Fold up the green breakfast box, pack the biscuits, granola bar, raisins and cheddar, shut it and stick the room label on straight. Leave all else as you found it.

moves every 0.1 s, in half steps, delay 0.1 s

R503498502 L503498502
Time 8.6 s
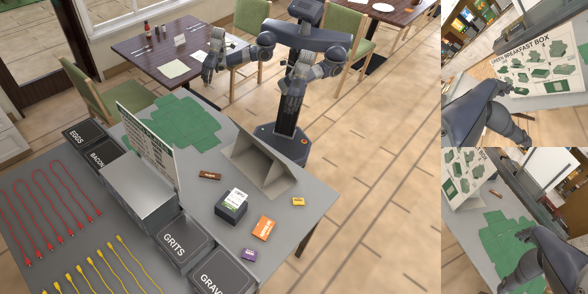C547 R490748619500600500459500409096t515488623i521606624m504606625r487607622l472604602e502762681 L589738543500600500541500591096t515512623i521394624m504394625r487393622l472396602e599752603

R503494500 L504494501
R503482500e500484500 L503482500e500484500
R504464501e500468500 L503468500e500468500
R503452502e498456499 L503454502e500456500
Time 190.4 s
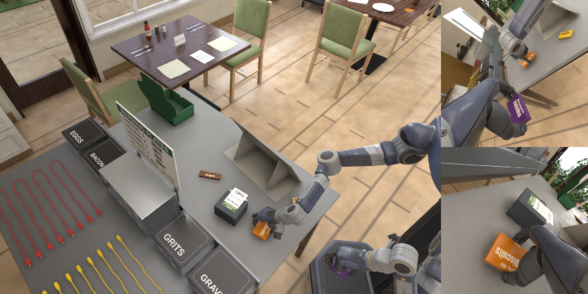C547 R549805408501600500417500556063t515508624i523586625m506587625r490540562l479539556e620747455 L605759346490599486581500441057t515489624i523417625m506418625r490457556l478458551e650774304

R502390501t501518499i500490500m500491499r500500497l500500498e481452511
R500382503t500514499i500492500m500493499l500500498e480444509
R500422503t500512500i499493500m500494500r500501497l500501498
R502472501t501514499i499492500m500493499
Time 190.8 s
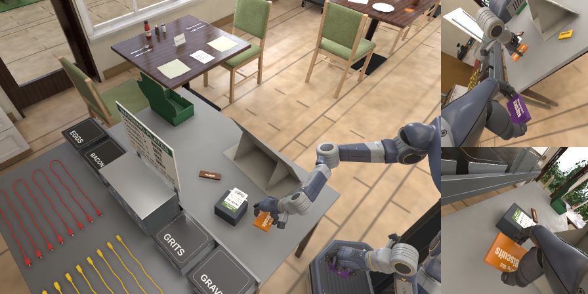C547 R549782408500600500417500556065t515507624i524586625m506587625r491540559l479540553e617738457 L605759346490598486581500441057t515489624i523417625m506418625r490457556l478458551e650774304

Rt501517499i499491500m500492499l500501499
Rt501521498i499489499m500490498r499501499l500501499
R506498502500498500500
R530488514503488500500t501521498m500491499r499501499l500501499
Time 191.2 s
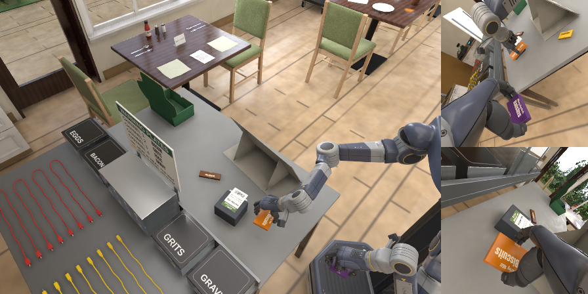C547 R549781408501600500417500556064t515507624i523586625m507586625r490541557l478541552e617737457 L605759346490599486581500441057t515489624i523417625m506418625r490457556l478458551e650774304

R556478529504478501500t501520498i500490500r500502499
R581470546506468499500e530508590
R599466556507460498500t501518499i500491500m500492499e543504606
R609462559507456498500t501517499e553500606
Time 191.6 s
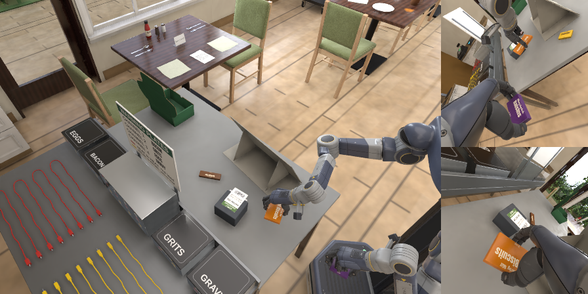C547 R565776417500600505407498536064t515507624i524586625m507587625r490543556l478542551e623739476 L605759346490599486581500441057t515489624i523417625m506418625r490457556l478458551e650774304

R612462556507454498500t501516499i499491500m499493499e561498600
R610462557510454497500e567494592
R609462559510456497500e577490589
R609462559508456496500t501517499m500492499e590488587
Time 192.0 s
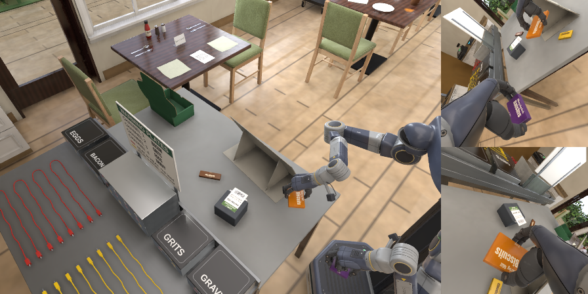C547 R588767430497599511400497503064t515507624i523586625m506587625r490543556l478542551e638737497 L605759346490599486581500441057t515489624i523417625m506418625r490457556l478458551e650774304

R610460557508456496500e600488582
R604460555507458498500
R597464549507460498500
R582470542507466498500
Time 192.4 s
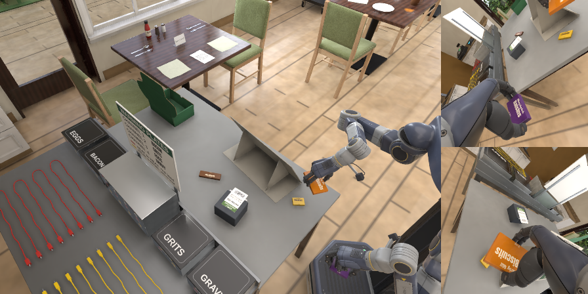C547 R608760441495599514403498475064t515507624i523586625m506587625r490543556l478542551e655736509 L605759346490599486581500441057t515489624i523417625m506418625r490457556l478458551e650774304

R563478533504474498500
R536486516502484497500
R512494504
hold
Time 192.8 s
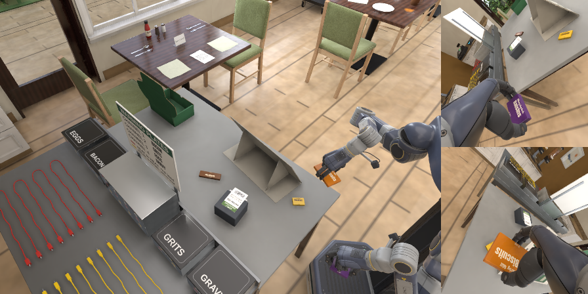C547 R619756446493598516409500459064t516507624i523586625m506587625r490543556l478542551e673737515 L605759346490598486581500441057t515489624i523417625m506418625r490457556l478458551e650774304

hold
hold
hold
B499498502
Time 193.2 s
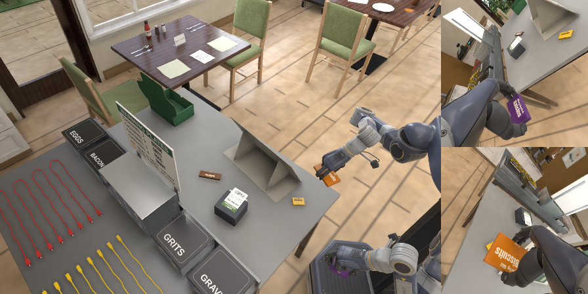C547 R619756446493598516409501459064t516507624i523586625m506587625r490543556l478542551e673737515 L605759346490598486581500441057t515489624i523417625m506418625r490457556l478458551e650774304

B495493509
B490486518
B484478527
B479470536
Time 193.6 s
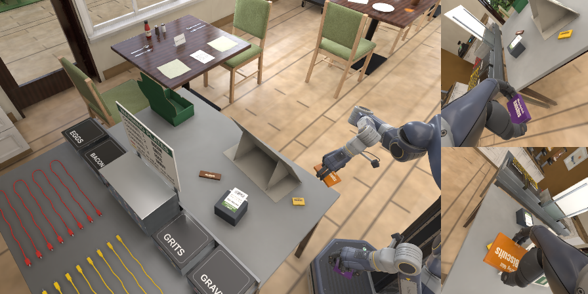C547 R620756447493598516411501455064t516507624i523586625m506587625r490543556l478542551e671737519 L612760346491599486584500445057t515489624i523417625m506418625r490457556l478458551e659774307

B475463544
B472457551
B469452557
B467448562
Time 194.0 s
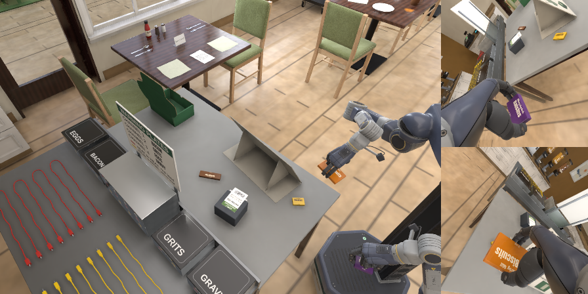C547 R625756451491598515417501444064t516507624i523586625m506587625r490543556l478542551e668737527 L630759350492599485590500456057t515489624i523417625m506418625r490457556l478458551e678774315

B465445566
B463443568
B463442569
B463442569
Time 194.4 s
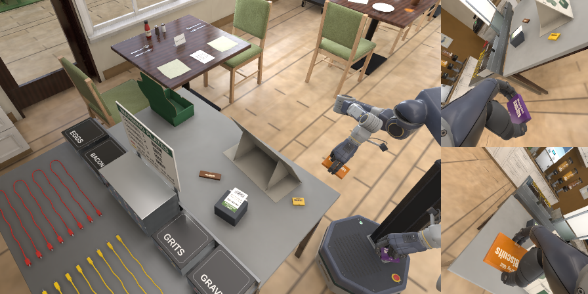C547 R632756457488598513430501428064t516507624i523586625m506587625r490543556l478542551e658737540 L657759360495599483597500475057t515489624i523417625m506418625r490457556l478458551e710774334

B464443567
B465446564
B468450560
B470455555
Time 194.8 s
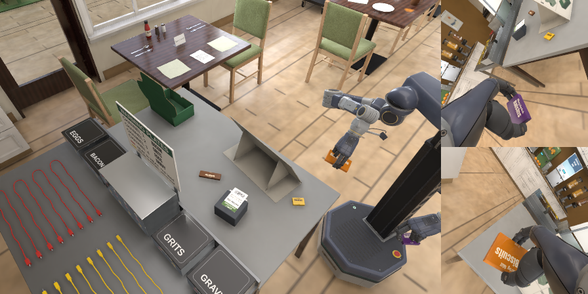C547 R637756467485598510448501415064t516507624i523586625m506587625r490543556l478542551e643737554 L683759377499598483600500497057t515489624i523417625m506418625r490457556l478458551e744774367

B473460549
B477466541
B482473532
B487481524
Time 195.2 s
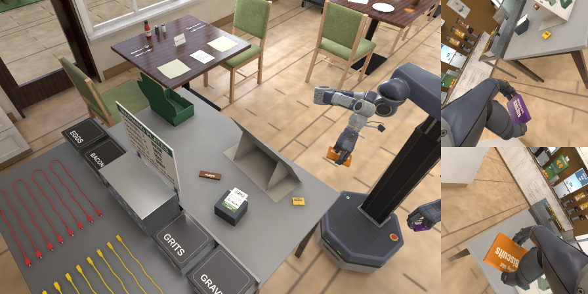C547 R640756472484598508458501409064t516507624i523586625m506587625r490543556l478542551e636737559 L696759388501598483600500509057t515489624i523417625m506418625r490457556l478458551e756774383

B492488515
hold
B500497500
B500495500
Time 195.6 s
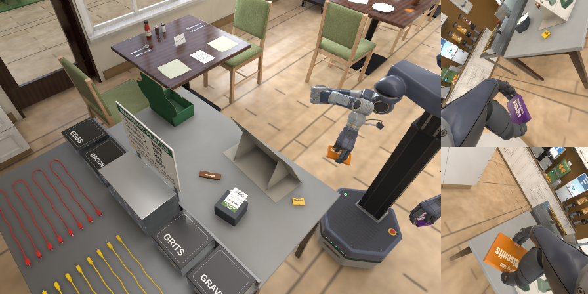C547 R640756473484598507462501408064t516507624i523586625m506587625r490543556l478542551e632737560 L699759392502598483599500513057t515489624i523417625m506418625r490457556l478458551e761774392

B500490501
B501485501
B502480501
B501476501
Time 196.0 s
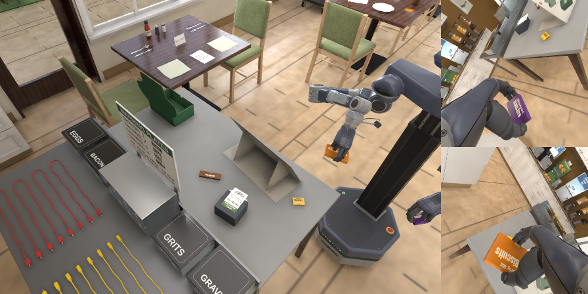C547 R637756477484598507462501408064t516507624i523586625m506587625r490543556l478542551e629737563 L696759395502599483599500513057t515489624i523417625m506418625r490457556l478458551e758774394

B501472501
B502468501
B503465502
B503461502
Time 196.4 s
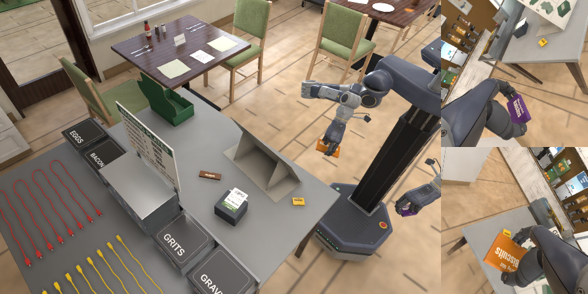C547 R627756487484598507462501407064t516507624i523586625m506587625r490543556l478542551e619737575 L687759406502599483599500513057t515489624i523417625m506418625r490457556l478458551e748774407

B503457502
B503454503
B503451503
B503448503
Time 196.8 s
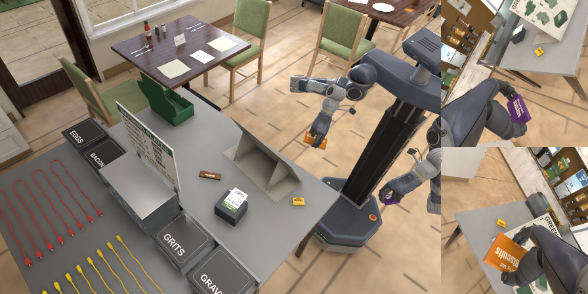C547 R614756501484598507463501407064t516507624i523586625m506587625r490543556l478542551e605737589 L674759421502599483599500514057t515489624i523417625m506418625r490457556l478458551e736774422

B503444503
B504442503
Lt500480498m501509499 B504439503
B504437503
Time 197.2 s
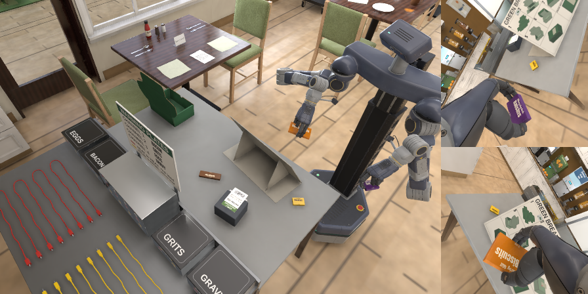C547 R600756517484598507464501407064t516507624i523586625m506587625r490543556l478542551e592737602 L660759437502598483599500515057t515489624i523417625m506418625r490457556l478458551e724774436

Rt500518499 B504435503
B505433503
B505431504
B504430504
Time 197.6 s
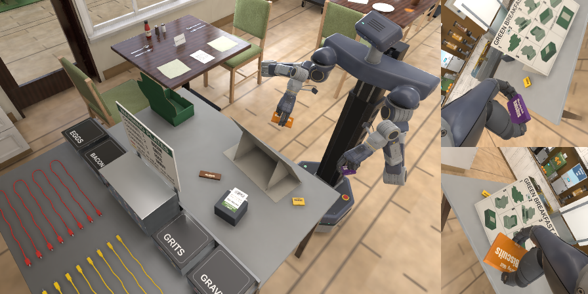C547 R578756540484598507465501406064t515507624i523586625m506587625r490543556l478542551e567737627 L639759460502599483599500516057t514489624i524417625m507417626r490457556l478458551e701774462

Lt502482498 B504428504
B505427504
B505427504
B505427503
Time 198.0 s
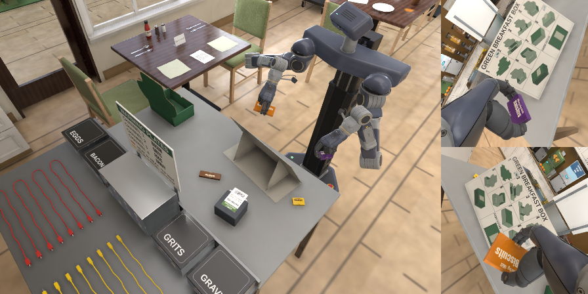C547 R556756562484598507466501406064t515507624i523586625m506587625r490543556l478542551e544737649 L619759483503598483599500517057t515489624i524417625m507417626r490457556l478458551e680774486

B505426503
B505426504
B505427504
B505427504
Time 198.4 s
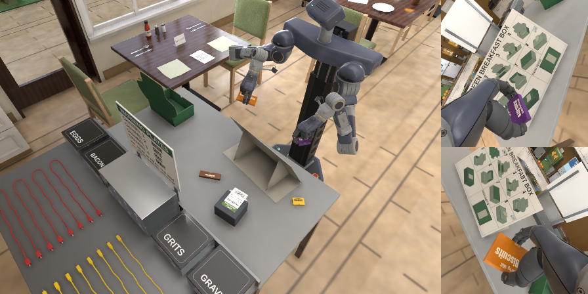C547 R537756582484598506467501406064t515507624i523586625m506587625r490543556l478542551e527737666 L600759503503598483598500518057t515489624i524417625m507417626r490457556l478458551e664774504

B504428504
B504429504
B505430503
B505432503
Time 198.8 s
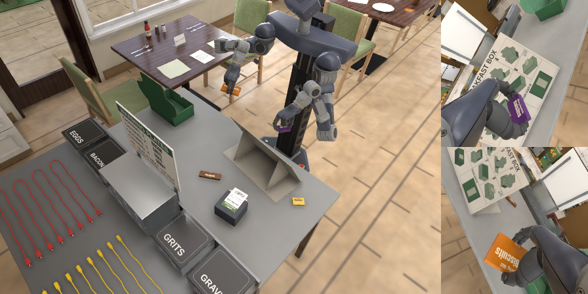C547 R512756606484598506468501405064t515507624i523586625m506587625r490543556l478542551e499737692 L577759528503598483598500519057t515489624i524417625m507417626r490457556l478458551e638774532

B504434504
B504436504
B504438503
B504440503
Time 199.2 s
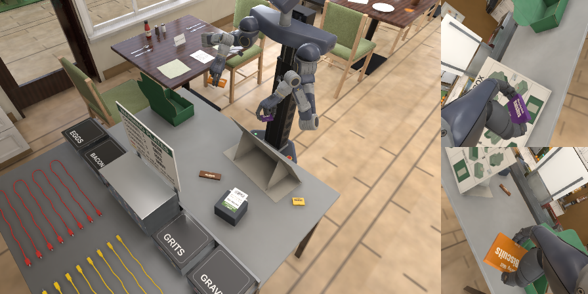C547 R495756622484598506469501405064t515507624i523586625m506587625r490543556l478542551e483737707 L560759545503598483598500520057t515489624i524417625m507417626r490457556l478458551e624774548

B504442503
B503445503
Lt503481498m499509498 B503449503
B503452502
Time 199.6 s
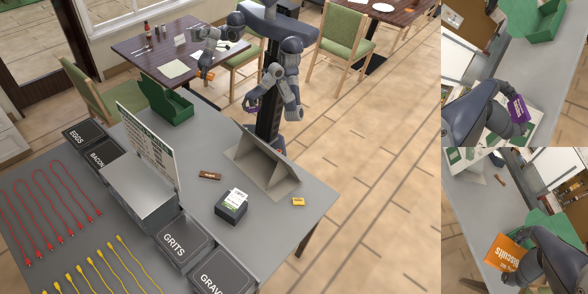C547 R477756639484598506470501405064t515507624i523586625m506587625r490543556l478542551e464737723 L543759563504598483598500521057t515489624i524417625m507417626r490457556l478458551e606774566

B503456502
B503459502
Lt500480497 B503463502
B502466502
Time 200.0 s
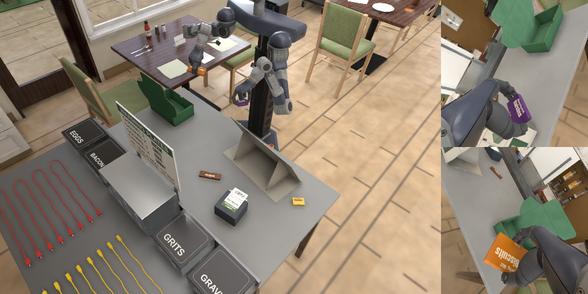C547 R464756651484598506470501404064t515507624i523586625m506587625r490543556l478542551e449737736 L530759576504598483598500522057t517489624i523417625m507418625r490457556l478458551e593774580

B502470502
B501474501
B501478501
B501482501
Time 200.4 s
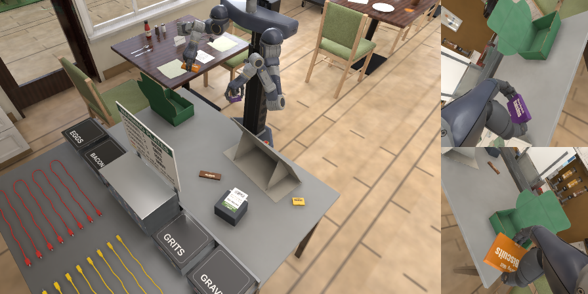C547 R455756660484598506471501404064t515507624i523586625m506587625r490543556l478542551e439737745 L521759584504598483597500522056t516489624i523417625m507418625r490457556l478458551e584774589

B501487501
Lt500481498 B501491500
hold
hold
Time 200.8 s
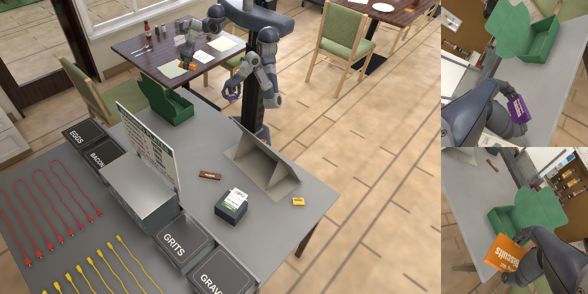C547 R451756663484598506471501404064t515507624i523586625m506587625r490543556l478542551e435737749 L518759588504598483597500522057t516489624i523417625m507418625r490457556l478458551e579774593

hold
hold
hold
hold
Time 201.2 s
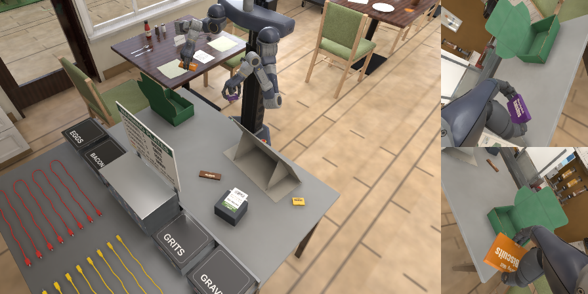C547 R451756663483598506471501404064t515507624i523586625m506587625r490543556l478542551e435737749 L518759587504598483597500522057t516489624i523417625m507418625r490457556l478458551e579774594

R484510482498508499500
R464522459497516495500
R449534436495522493500t502518499i499490500m500491499
R437542425495528493500
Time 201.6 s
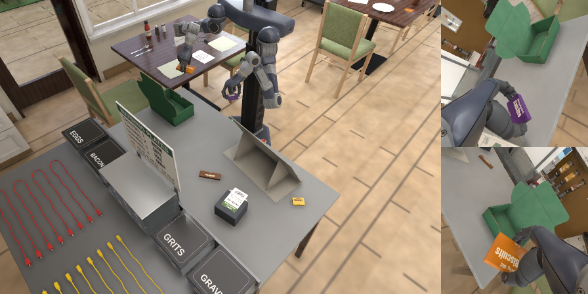C547 R446760657487599506463500407064t515507624i523586625m506587625r490543556l478542551e434738746 L518759588504598483597500522057t516489624i523417625m507418625r490457556l478458551e579774594

R431546420493530492500e485518439
R428546417493530492500t501519499e486516440
R427546419493530492500e490518436
R428548420492530494500e494520434
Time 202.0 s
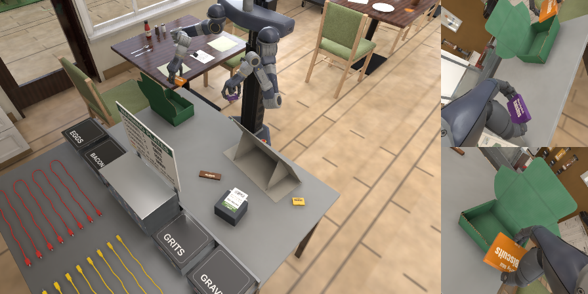C547 R431770639494600504444500417064t516507624i523586626m506587625r490543556l478542551e430742733 L518759587504598483597500522057t516489624i523417625m507418625r490457556l478458551e579774594

R435558425492528494500e500524439
R444570432494524495500t500520498i499489499e505528445
R459588455495514496500m500491498e513534467
R477598477497506500500e522540489
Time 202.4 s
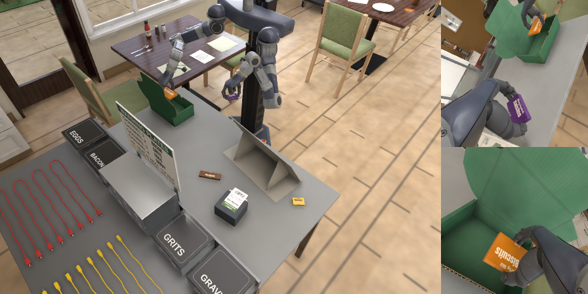C547 R417787622501600501429501429064t516507624i523586625m506586625r490543556l478542551e431749719 L518759587504598483597500522057t516489624i523417625m507418625r490457556l478458551e579774593

R491592493i500490500e523540500
R498578499t500519499i500491500m500492499e522534502
R499558502t500518499e518526504
R500542503t500513500i499493500m500494500e512518502
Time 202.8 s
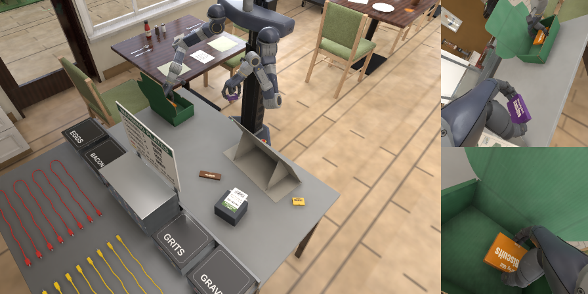C547 R415803621500600501429501430064t515507624i523586625m507586625r490543556l478542551e434755719 L518759588504598483597500522057t516489624i523417625m507418625r490457556l478458551e579774594

R502522501t500504500i500498500m500498500
R502506501t500499500i500501500m500501500
Rt500498500i500502500m500502500
Rt500498500i500504500m500503500
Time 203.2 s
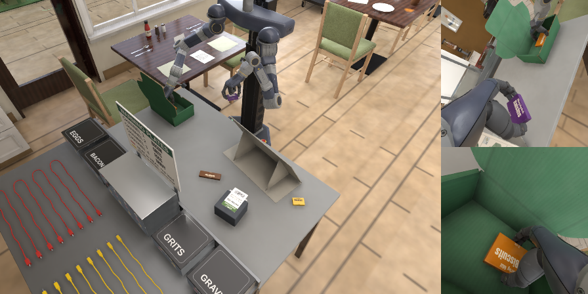C547 R415807621500600500429500430068t515504624i523587625m507588625r490543556l478542551e436758719 L518759587504598483597500522057t516489624i523417625m507418625r490457556l478458551e579774593

Rt500497500i500505500m500504500
Rt500495500i500507500m500508500r500498504l500498504
Rt500496500i500504500m500508500r500499503l500499503
Rm499507500r500498507l501498506
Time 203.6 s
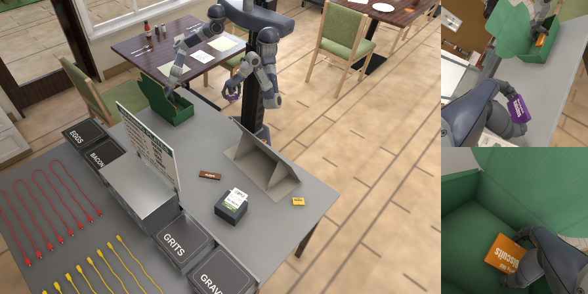C547 R415807621500600500429500430078t515500624i523594625m507593625r490542558l478541553e436758719 L518759587504598483597500522057t516489624i523417625m507418625r490457556l478458551e579774593

Rr500499504l501500503
Rr500500504l500500503
Rm500500501r500500502l500500502
R502496501m500499501r500500502
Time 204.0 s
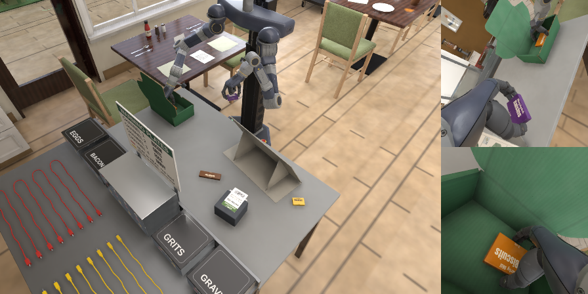C547 R415807621500600500429500430082t515499624i523594625m506598625r490541564l478540558e436758719 L518759587504598483597500522057t516489624i523417625m507418625r490457556l478458551e579774593

R502492501r500500502
R502484501m500498500r500500502l500500501 L496500502
R503464502m500497500r500499501 L473506509500494500500e497488485
R506440505 L443512514500488500500e493470464
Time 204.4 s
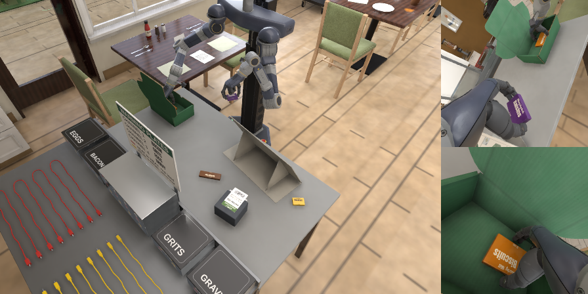C547 R415805621500600500428500430081t515499624i523594625m506596626r490541566l478540559e435757719 L517760588504599483597500523057t516489624i523417625m507418625r490457556l478458551e579774593

R508418509l501499501 L414518518500484500500e476450440
R511402512 L393524522500480500500e439450441
R519398528500496500500 L383524525499478502500e406464461
R530406549502492501500 L381524528499478502500e390476484
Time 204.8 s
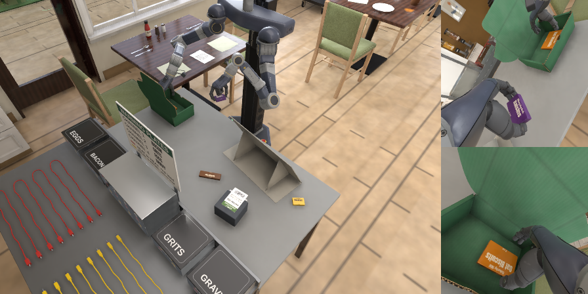C547 R417786623499600500429500430080t515499624i523594625m506594626r490540566l479539560e432751719 L497764591507598484593499536057t516489624i523417625m507418625r490457556l478458551e572765583

R541424574503486502500 L380524532499478502500e388478500
R548440587503482502500 L380524532500478503500e392476511
R551450594503482502500 L380524529500478503500
R551454597505482504500 L379526527499478502500
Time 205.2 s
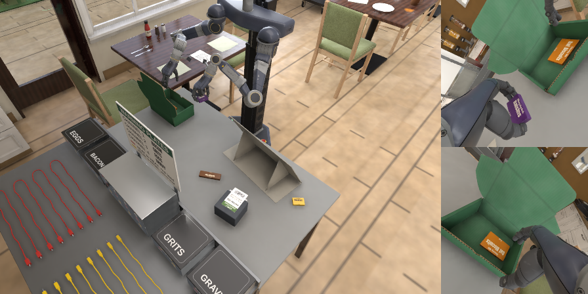C547 R426771639497600501437499423080t515499624i523594625m506594626r490540566l479539560e431745731 L471770597509598485586499551057t516489624i523417625m507418625r490457556l478458551e548760581

R551454597505480504500e528484581 L379526527499478502500
R550456591504480501500e531482581 L379528527500478503500
R546460583504484501500e534486570 L382536523500480503500
R541466571503486502500e537492560 L394550518500482503500
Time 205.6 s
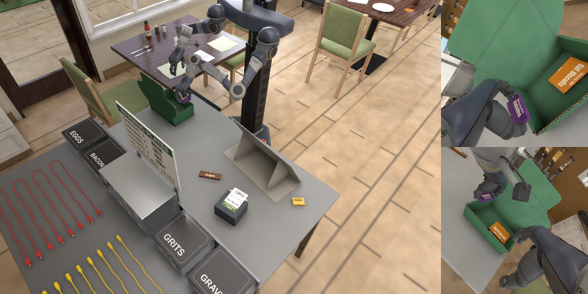C547 R436761660494600503448499415080t515499624i523594625m506594626r490540566l479539560e437743749 L444776603512598487577499564057t516489624i523417625m507418625r490457556l478458551e526753590

R535472556503488502500e531494548 L429578505500488503500
R528480542503490500500e525496536 L464600494500494503500
R517488521 L489602491
L499586494
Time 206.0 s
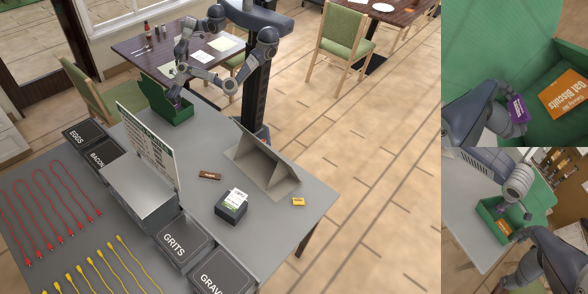C547 R442756671492600504455500411080t515499624i523594625m506594626r490540566l479539560e444741760 L430794604513598487572500570057t516489624i523417625m507418625r490457556l478458551e516752599

R503498500500500500500 L502566497
L503546500t500485499i500507500m500507499
L503524502t500495500i500502500m500502500
Lt500501500i500499500m500499500
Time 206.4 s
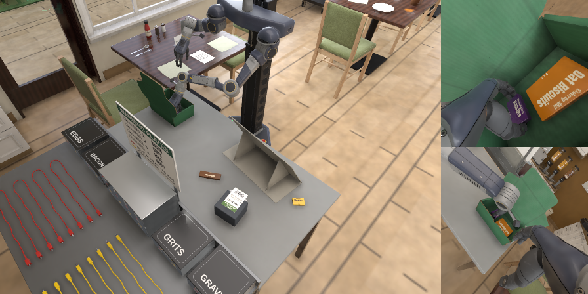C547 R442756671492600504455500411080t515499624i523594625m506594626r490540566l479539560e444741760 L430807603512598488572500570057t515490624i524417625m507418625r490457556l478458551e518758602

Lt500502500i500498500m500498500
R503500500 Lt500503500i500497500m500497500
L503500500t500504500i500495500m500496500
Lt500505500i500493500m500495500r500502504l500501504
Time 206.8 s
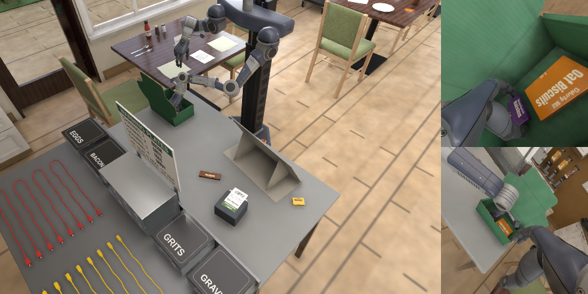C547 R442756671492600504455500411080t515499624i523594625m506594626r490540566l479539560e444741760 L430807603512599488572500570063t515493624i523415625m507415626r490457556l478458551e518758602

Lt500503500i500493500r500501503l500501503
Li500494500r500502506l501502505
Lr500501504l500500503
Lr500500504l500500503
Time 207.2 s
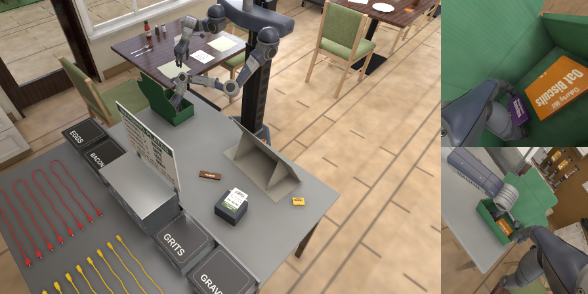C547 R442756671492600504455500411080t515499624i523594625m506594626r490540566l479539560e445741760 L430807603512599488572500570072t515496624i523407625m507411626r490459561l478460555e518758602

Li501500500r500500502l500500503
Lr500500502l500500502
Li501501500r500500502l501500501
Li500502500r500500502l501500501
Lr500501501
Li500502500r500501501l500501501
R504498498 Li500502500
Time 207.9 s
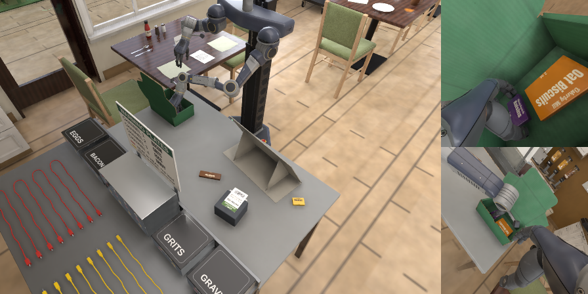C547 R442756671492600504455500411080t515499624i523594625m506594626r490540566l479539560e445741760 L430807603512599488572500570072t515497624i524408625m507411626r490459566l479460559e518758602

L504500498i500502500
Li500502500
R503498500 Li500502500
Li500502500
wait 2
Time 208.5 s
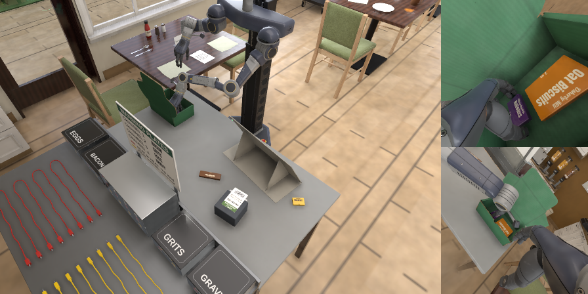C547 R442756671492600504455500411080t515499624i523594625m506594626r490540566l479539560e444741760 L430807603512599488572500570071t515497624i524410625m507411626r490460566l478461560e519758602

L504498501
L504494501
L503488500
L503472500
L506452502
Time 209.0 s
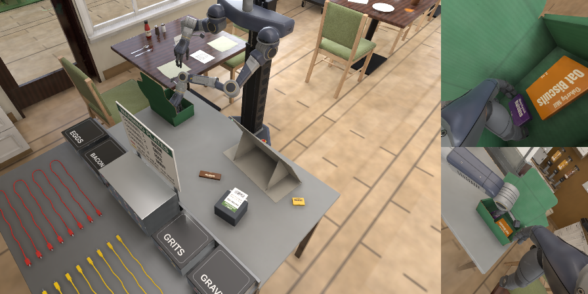C547 R442756671492600504455500411080t515499624i523594625m506594626r490540566l479539560e444741760 L430806603512599488572500570071t515497624i524411625m507411626r490460566l478461560e519758602

L506426505i500499500
L511404506
L527398501500504500500
L553406494503510500500
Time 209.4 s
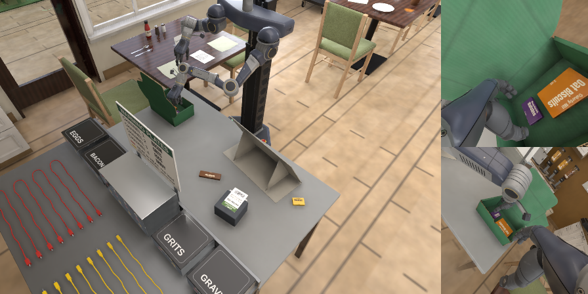C547 R442756671492600504455500411080t515499624i523594625m506594626r490540566l479539560e444741760 L432789604511599488572500569071t515497624i524410625m507411626r490460566l478461560e517754600

L579430484504516501500e548504449
L601458473504520501500
L613476467506522499500
L614484466506524499500
